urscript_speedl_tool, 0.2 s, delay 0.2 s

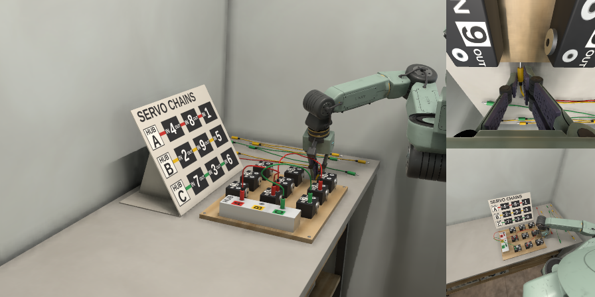R 315 577 1590, 12 95 28, -91 0 41, 10. Base. Camera 604, 1 30 95, 100 -3 0

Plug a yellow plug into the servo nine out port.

speedl(in_tool([0.005, 0.004, -0.021, 0.00, 0.20, 0.00]), a=5)
rq_move(239)
set_base([0.000, 0.000, 0.00])
